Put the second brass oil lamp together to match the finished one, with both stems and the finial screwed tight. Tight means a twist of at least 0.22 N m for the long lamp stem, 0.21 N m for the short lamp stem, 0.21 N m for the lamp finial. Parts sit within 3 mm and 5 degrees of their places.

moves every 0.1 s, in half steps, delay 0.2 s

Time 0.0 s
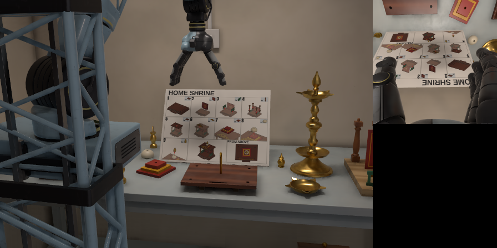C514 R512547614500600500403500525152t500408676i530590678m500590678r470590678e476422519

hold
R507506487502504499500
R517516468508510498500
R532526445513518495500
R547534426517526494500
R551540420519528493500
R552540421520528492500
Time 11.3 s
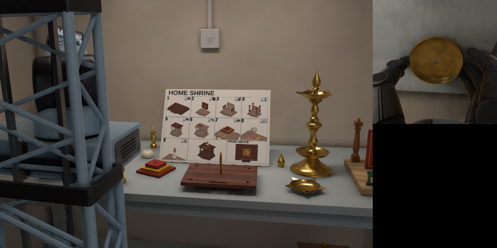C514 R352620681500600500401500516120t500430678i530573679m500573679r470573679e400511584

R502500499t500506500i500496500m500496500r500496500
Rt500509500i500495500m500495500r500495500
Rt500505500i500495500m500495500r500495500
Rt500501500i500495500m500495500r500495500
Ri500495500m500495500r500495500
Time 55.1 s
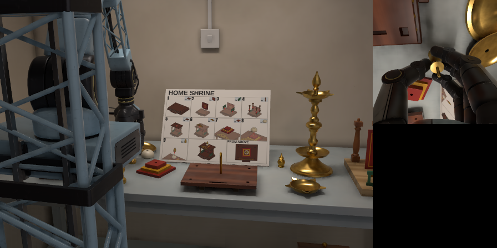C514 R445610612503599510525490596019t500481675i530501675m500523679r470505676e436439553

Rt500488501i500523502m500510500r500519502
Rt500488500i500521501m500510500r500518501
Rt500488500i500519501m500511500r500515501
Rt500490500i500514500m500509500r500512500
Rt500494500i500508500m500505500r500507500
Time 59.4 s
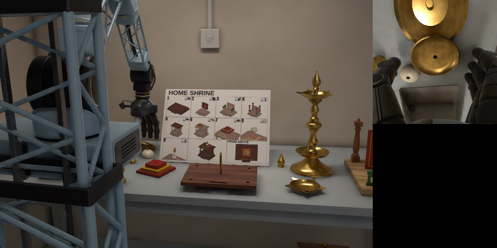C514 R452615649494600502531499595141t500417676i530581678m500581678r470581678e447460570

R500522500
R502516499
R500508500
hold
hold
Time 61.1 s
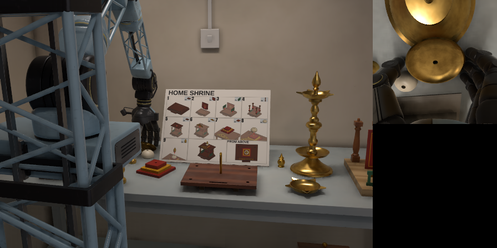C514 R452621649493600503531499595120t500426676i530566678m500570678r470569678e449464572

Rt500504500i500495500m500496500r500495500
Rt500504500i500495500m500496500r500495500
Rt500504500i500495500m500501500r500495500
Rt500504500i500495500m500501500r500495500
R499500498t500505500i500495500r500495500
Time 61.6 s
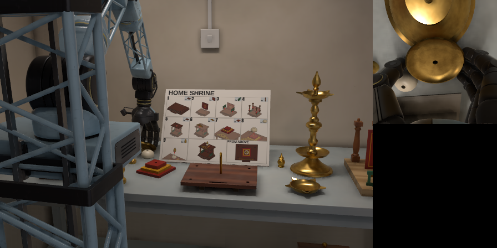C514 R452621649493600503531499595112t500431676i530559678m500566678r470562678e449464572

Rt500505500i500495500r500495500
Rt500500499i500500501r500495500
Rt500503500i500498500m500499500r500498500
Rt500509500i500495500m500495500r500496500
Rt500516500i500491499m500492500r500493500
Rt500516501r500491501
Rt500517500i500490500m500491501r500489500
hold
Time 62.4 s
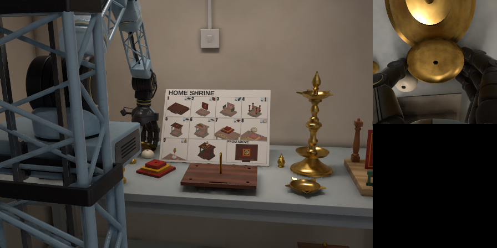C514 R452621649493600504530499595106t500436676i530555678m500565678r470558678e449464572

hold
R500498500
R500494500
R500492500
R500488500
R500488500
R499486503
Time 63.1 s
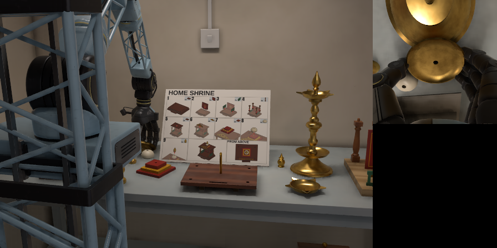C514 R452620649493600503531499595106t500436676i530555678m500565678r470558678e449463572

R499484503
R499484503
R500490500
hold
hold
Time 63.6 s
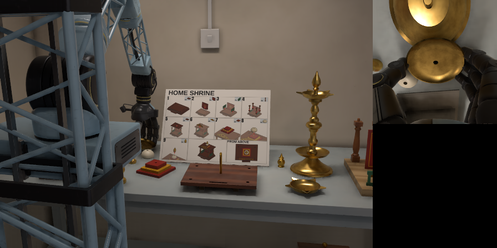C514 R452617649493600503531499595106t500436676i530555678m500565678r470557678e448461571

hold
R499484498501500497500
R497470499499500494500
R493452499498500488500
R488444502496500484500
R476446506495500482500
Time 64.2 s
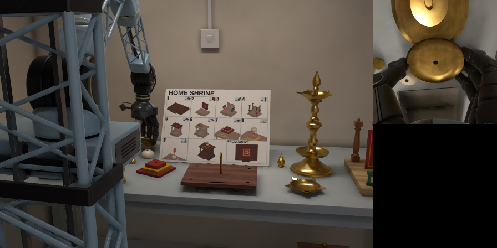C514 R452613649496600503531498595106t500436676i530555678m500565678r470557678e444458569

R464452509493500481500
R452464511494500483500
R444474509495500487500
R441484508496500488500
R441494508497500490500
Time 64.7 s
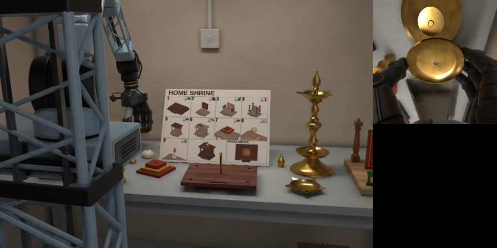C514 R444601651510599499531498595106t500436676i530555678m500565678r470557678e426455566

R441502508496498493500
R451504505
R469508505499500498500
R483512502
R494510501
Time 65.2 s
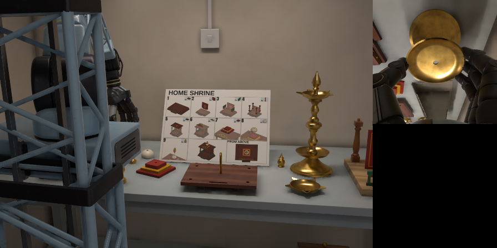C514 R430601653516599496530499595106t500436676i530555678m500565678r470557678e415458567

hold
R500498500
hold
hold
R500500500
R501502502
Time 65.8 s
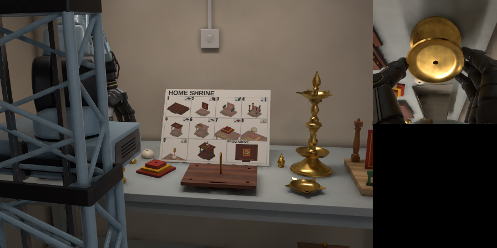C514 R429603653517599496530499595106t500436676i530555678m500565678r470557678e415459568

R501504502
R501504502
hold
hold
hold
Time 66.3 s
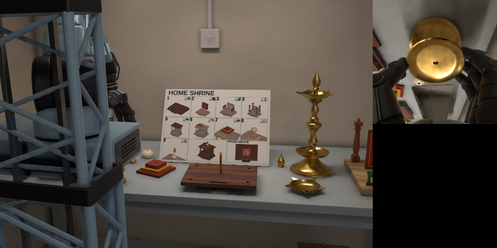C514 R429604653516599496530499595106t500436676i530555678m500565678r470557678e415460568

R499498498
R499500498
hold
R501502497
hold
R500502500
hold
R500500500
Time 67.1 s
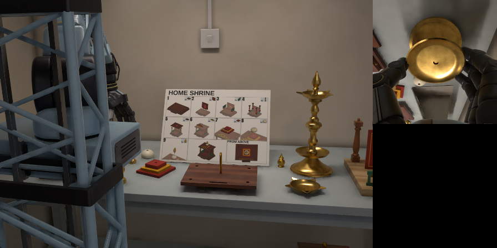C514 R429605653516599496530499595105t500436676i530554678m500565678r470557678e414461569

hold
hold
R500500500
hold
R500500500
R500500500
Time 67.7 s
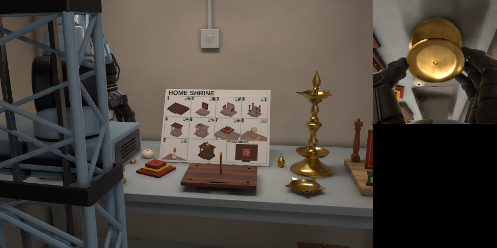C514 R428605653516599496530499595105t500436676i530554678m500565678r470557678e414461569

hold
R500500500
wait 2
R500500500
R501504497
R501506497
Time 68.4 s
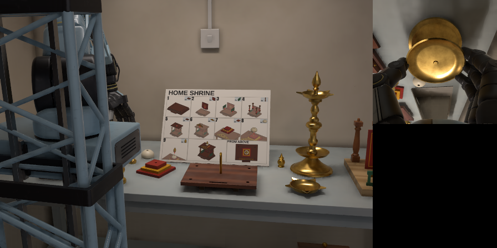C514 R428606653516599496530499595105t500436676i530554678m500565678r470557678e414461569

R499506498
R500506500
R501506502
R500506500
R500504500
